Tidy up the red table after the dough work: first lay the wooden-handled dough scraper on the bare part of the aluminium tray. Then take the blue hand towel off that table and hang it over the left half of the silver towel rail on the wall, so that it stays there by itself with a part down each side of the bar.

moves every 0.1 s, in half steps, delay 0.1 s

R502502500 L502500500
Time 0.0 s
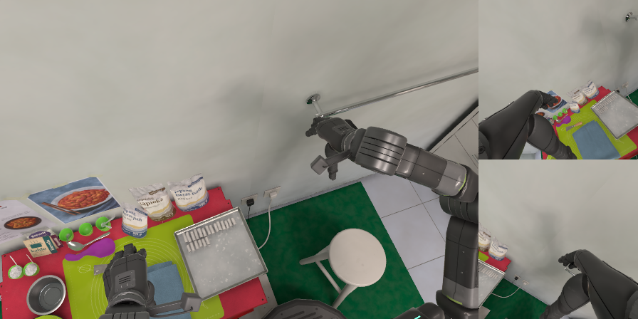C563 R552686348500600500467500594096t515488623i521606624m504606625r487607622l472604602e627679318 L458690278500600500533500406096t515512623i521394624m504394625r487393622l472396602e463688192

Lm500502500
Li498500500m500519499r500511501l500502501
R504502499 L504502499i496500500m500544485r500542494l502524507
Li495500500m501554462r502563467l506554496
Lm502540457r503550448l507560468
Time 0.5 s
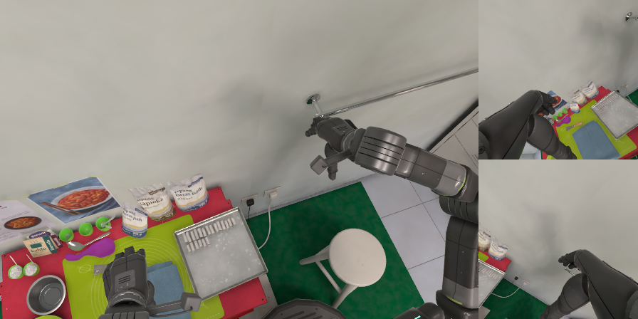C563 R552686348500600500467500594096t515488623i521606624m504606625r487607622l472604602e627679318 L458690278500600500533500406085t515512623i518395624m504429617r487424619l473412608e463688192

Li498500500m502516470l505537455
Lm501504488l501510466
Lm500501494l500500486
Lm500500496r500499495l500499494
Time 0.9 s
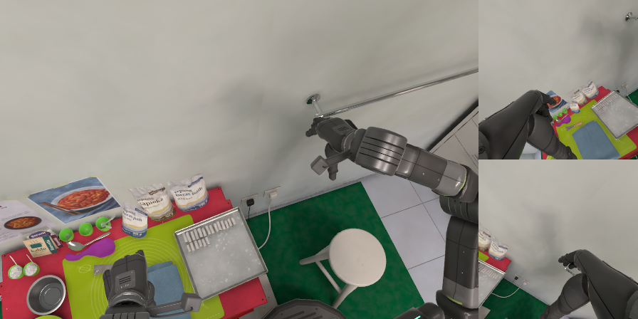C563 R552686348500600500467500594096t515488623i521606624m504606625r487607622l472604602e627679318 L458690278500600500533500406072t515512623i515395624m506456578r490461571l478462564e463688192

L498502500m500500497
L486506500502500498500r500500498
L464514500507498497500r500500499
L435524500511496494500e483536491
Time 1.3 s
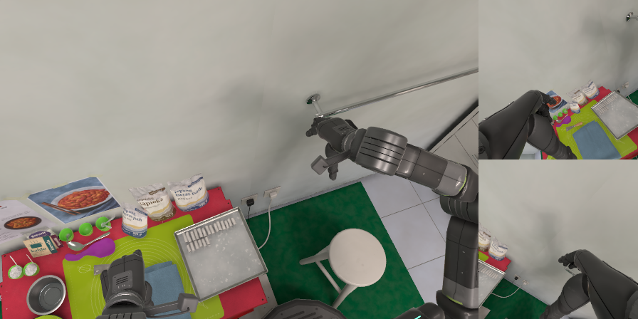C563 R552686348500600500467500594096t515488623i521606624m504606625r487607622l472604602e627679318 L456691278501600501533501406072t515512623i515394624m506456575r490460567l479461560e463689192

L409538498514494490500e477548488
L387556499516492490500e471564491
L370580500518490491500e466580497
L358612504516490490500e465596503
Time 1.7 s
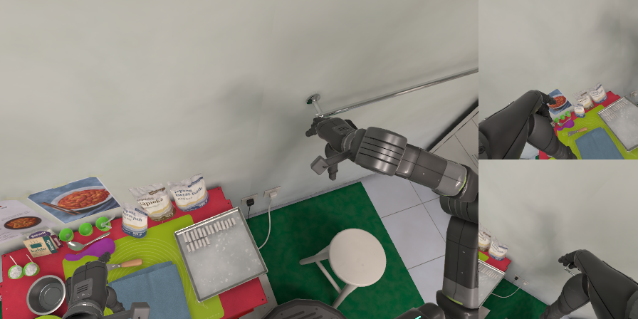C563 R552686348500600500467500594096t515488623i521606624m504606625r487607622l472604602e627679318 L436700278507599511537508408072t515512623i515394624m506456575r490460566l479461560e458698190

L357642508514490490500e466608509
L366672518509492493500e468616521
L384694529505496497500e472616534
L406716542498498498500e481616548
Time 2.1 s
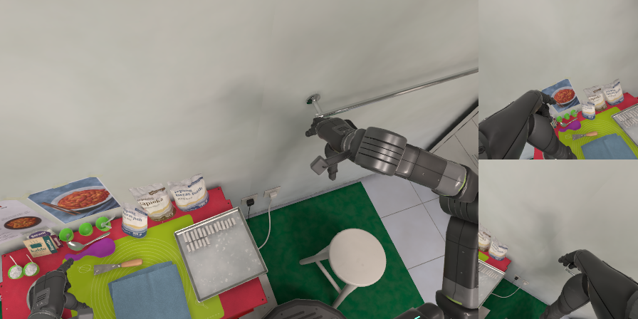C563 R552686348500600500467500594096t515488623i521606624m504606625r487607622l472604602e627679318 L408729281513597520543513411072t515512623i515394624m506456575r490460566l479461560e451719192

L433730552494502501500e487614559
L466724566491508507500e494602566
L491720571488514510500e503596569
L513698575486518512500e508582576
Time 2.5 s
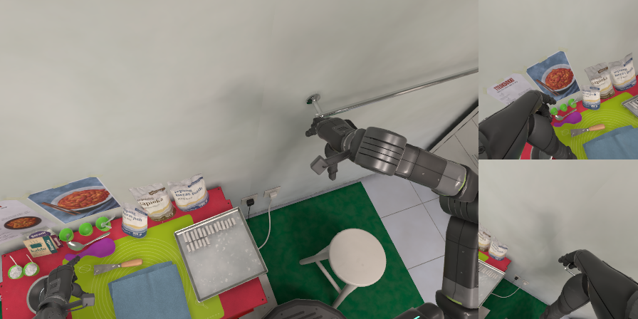C563 R552686348500600500467500594096t515488623i521606624m504606625r487607622l472604602e628679318 L396774292513598515540509409072t515512623i515394624m506456575r490460566l479461560e448742204

L531678576486520514500e513574575
L539650573487520516500e516560569
L543622563490520515500e517546561
L539592550492518513500e516534551
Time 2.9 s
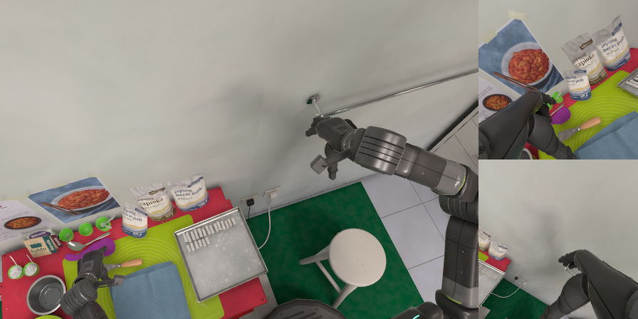C563 R552686348500600500467500594096t515488623i521606624m504606625r487607622l472604602e628679318 L401809306506600505526503404072t515512623i515394624m506456575r490460566l479461560e451758219

L533564537494514511500e513524536
L523542524495510507500e509514524
L512518512
hold
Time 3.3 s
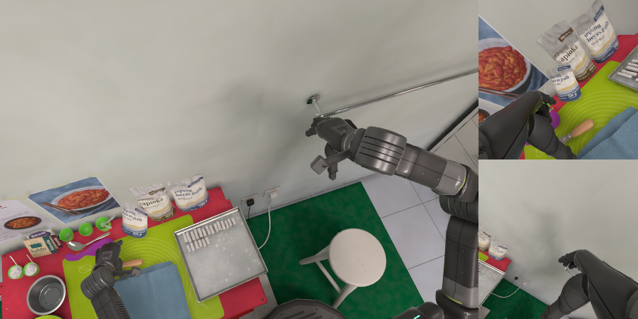C563 R552686348500600500467500594096t515488623i521606624m504606625r487607622l472604602e627679318 L407821313501600500517499401072t515512623i515394624m506456575r490460566l479461560e453763228

hold
hold
hold
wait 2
L502500498
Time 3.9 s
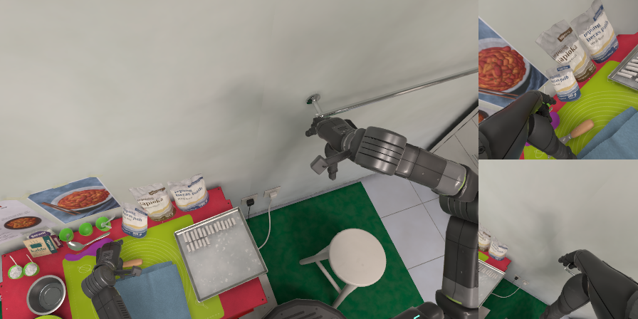C563 R552686348500600500467500594096t515488623i521606624m504606625r487607622l472604602e627679318 L407821313501600500517500401072t515512623i515394624m506456575r490460566l479461560e453763228

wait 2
L502512498502500502500t500499500i500501500
L500526498t500494502i500506502
L500536498t500489501i500511501
L498534500t500486500i500515498
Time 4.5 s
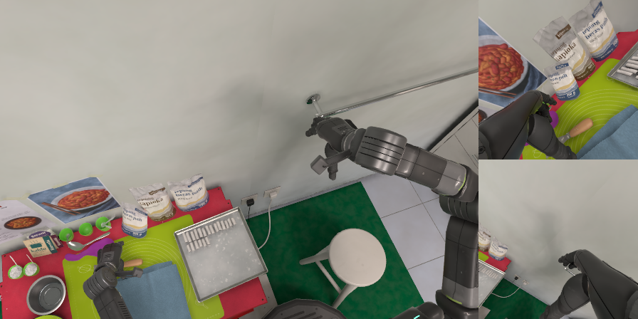C563 R552686348500600500467500594096t515488623i521606624m504606625r487607622l472604602e627679318 L407824313500600500517500401067t515509624i515398625m506456575r490460566l479461560e454764227

L498534500t500489498i500511496
L498534500t500491493i500510489
L498532498t500489486i500512485
L500532500t501490485i501511488
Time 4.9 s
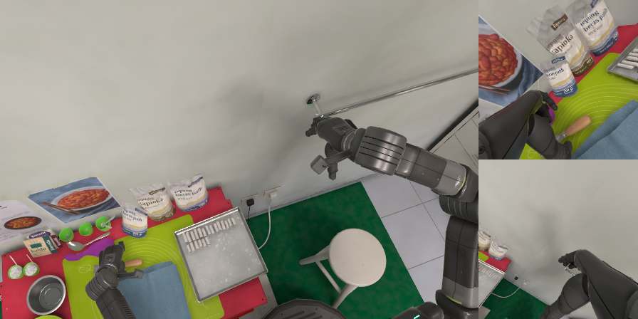C563 R552686348500600500467500594096t515488623i521606624m504606625r487607622l472604602e627679318 L406832313500600500517500401037t516490617i515420614m506456575r490460566l479461560e456768231

L500528498t501490489i501503493
L500526500t500495495i500502498
L500522498i500502499
L500522500t500498499m500500499
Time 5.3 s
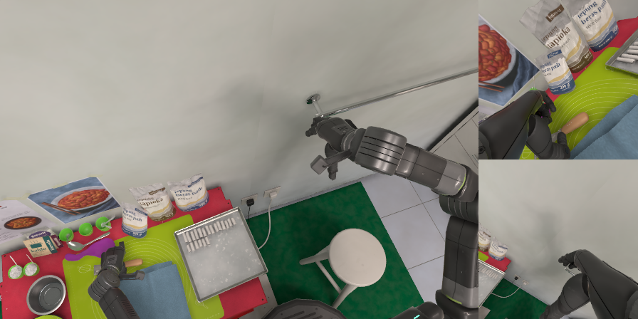C563 R552686348500600500467500594096t515488623i521606624m504606625r487607622l472604602e627679318 L405837313500600500517500401026t516481607i516425607m506456575r490460566l479461560e458770234

L502522498t500492498i501508498m500500497r500499498l500500498
L502520500t500499500i500502500m500500499r500499500l501500500
L502520498t501494499i501506499m500500499r500500498l500500499
L502522500t500503501i499496501m500500502r500500501l500500501
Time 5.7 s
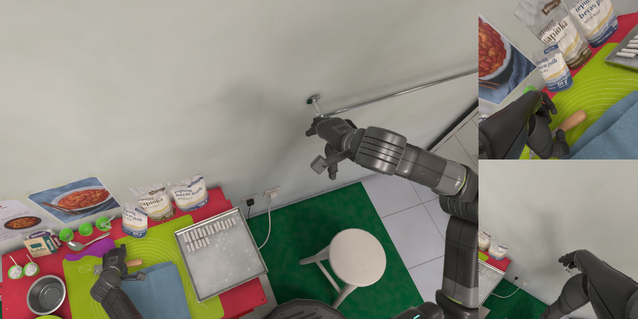C563 R552686348500600500467500594096t515488623i521606624m504606625r487607622l472604602e627679318 L405841313500600500517500402019t516477606i517430607m506456573r490459565l479461559e459771236

L502522498
L502520498m500500501
L502512500
L500504500
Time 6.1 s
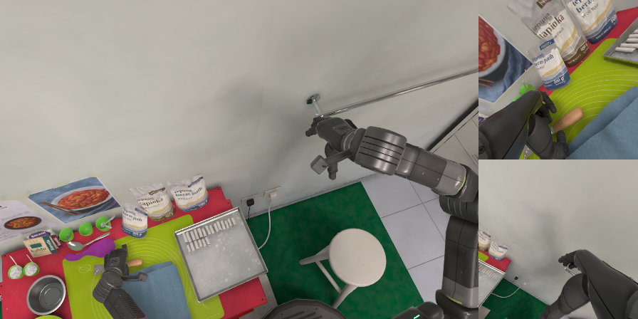C563 R552686348500600500467500594096t515488623i521606624m504606625r487607622l472604602e627679318 L406845313500600500517500401023t516479606i516426607m506456574r490460566l478461560e461772239

hold
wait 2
L502502500
L502506500
L502510500
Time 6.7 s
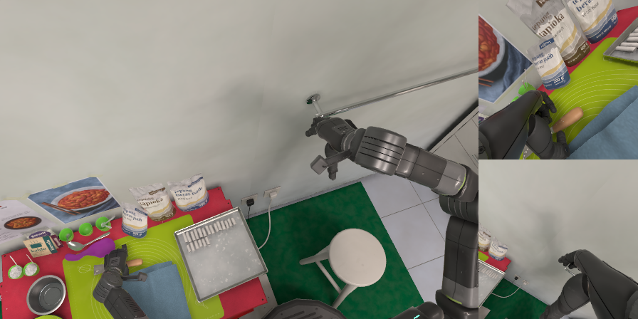C563 R552686348500600500467500594096t515488623i521606624m504606625r487607622l472604602e627679318 L405846313500600500517500402023t516480606i516426607m506456574r490460566l478461560e461772240

L502510498
L502510498
L500510498500498500500
L500510500
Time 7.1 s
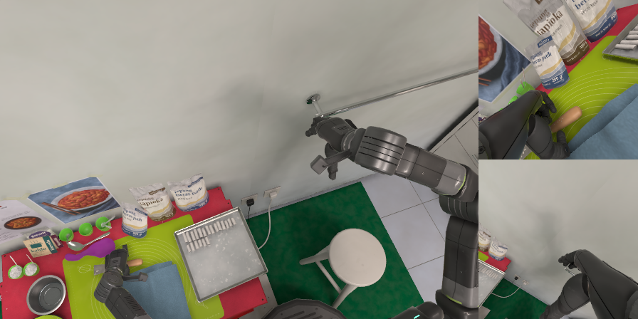C563 R552686348500600500467500594096t515488623i521606624m504606625r487607622l472604602e627679318 L405848313500600500517500402023t516480606i516426607m506456574r490460566l478461560e462773242

L502510500
L502510500
L502512498
L502510498
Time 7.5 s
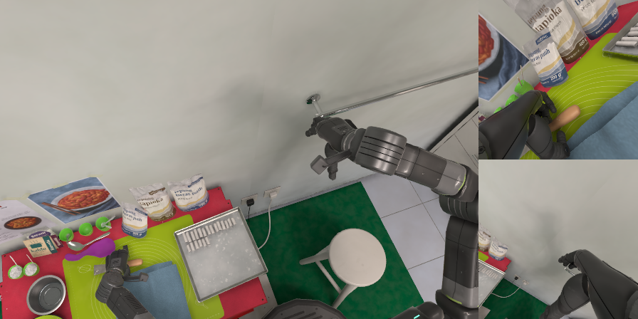C563 R552686348500600500467500594096t515488623i521606624m504606625r487607622l472604602e627679318 L405850313500600500518500402023t516480606i516426607m506456574r490460566l478461560e463772245

L502512498
L502500498
L502498498
Lt501500500
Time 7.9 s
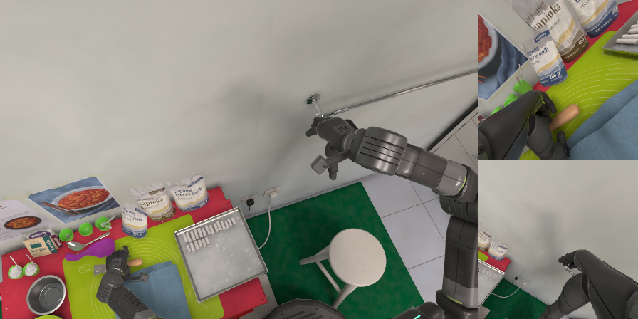C563 R552686348500600500467500594096t515488623i521606624m504606625r487607622l472604602e627679318 L405850313500600500518500402024t516480606i516426607m506456574r490460566l478461560e463772246

hold
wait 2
Lt500499500
Lt501495500i501505500
hold
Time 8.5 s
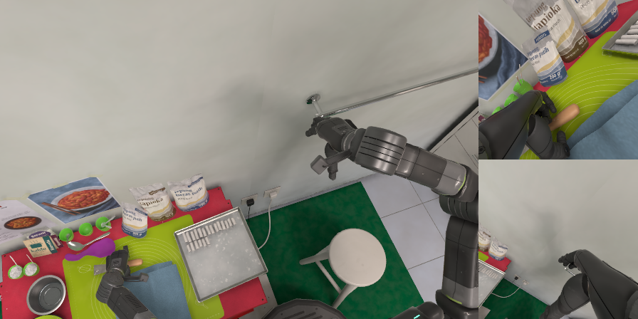C563 R552686348500600500467500594096t515488623i521606624m504606625r487607622l472604602e627679318 L405851313500600500518500402024t516480606i516426607m506456574r490460566l478461560e463772246

Li501505500
Lt500497500i500504500
Li500504501
Lt500498500i500504501
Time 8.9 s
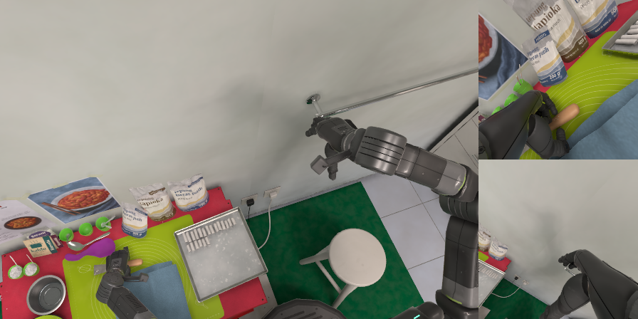C563 R552686348500600500467500594096t515488623i521606624m504606625r487607622l472604602e627679318 L405851313500600500518500402015t517474606i517433607m506457574r490460566l478461560e463773246

Lt501497500i501505500
Lt501497500i501506500
Lt500496500i500506500
Lt500500499i500501500
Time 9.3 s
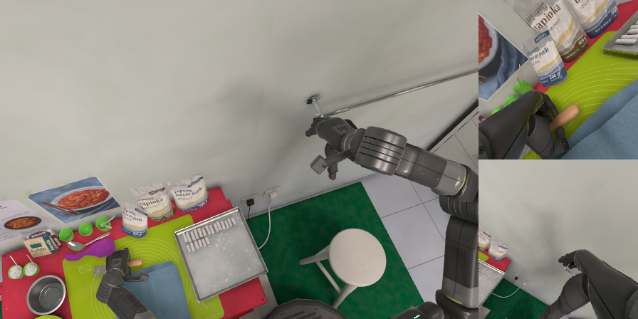C563 R552686348500600500467500594096t515488623i521606624m504606625r487607622l472604602e627679318 L405851313500600500518500402010t518472607i518438608m506457574r490460566l478461560e463773246

Lt500497498i501504497m500500499r500500499l500500499
L500502498t501493497i502508496m500500497r500500497l501500497
L500502500t501491497i502509496
L502502500i501509496m500500497r500500497l501499497
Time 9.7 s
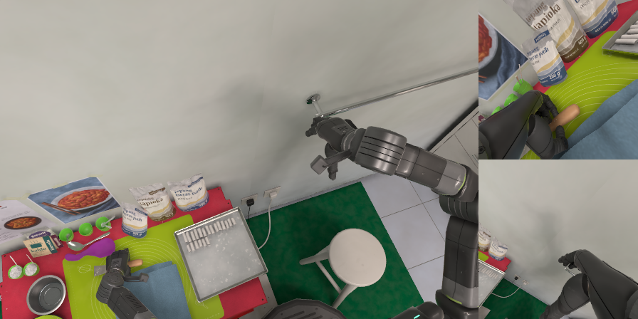C563 R552686348500600500467500594096t515488623i521606624m504606625r487607622l472604602e627679318 L405851313500600500518500402008t518470606i519439608m506457572r490460564l479461558e463772247

Lm500500497r500500497l501500497
Li501509496m500500497r500500497l500500498
Lt500493497m500500497r500500497l500500498
hold
